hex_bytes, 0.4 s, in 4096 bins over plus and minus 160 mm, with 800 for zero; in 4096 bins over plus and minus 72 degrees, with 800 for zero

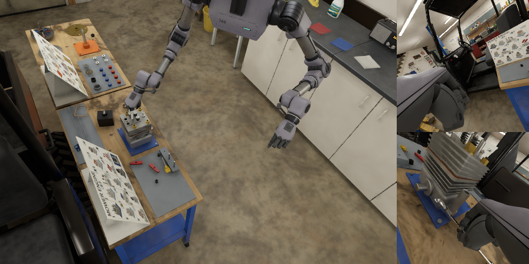R -264 1235 1082, -2 100 -7, -54 -7 -84, 0, tips 15 43 122, 21 53 123, 5 53 123, -12 43 55, -28 40 51. L 420 986 719, -26 94 -24, 47 34 82, 0, tips 21 -44 80, 20 -47 125, 5 -44 74, -11 -40 66, -27 -37 60. Base. Camera 1256, 7 78 62, 100 -9 0

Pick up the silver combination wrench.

7F47F47F4800800800FFA8018237F580080080080080D80B800800800800800800800800800800800800FFF800800800800800800800800800800800800800800800800800800
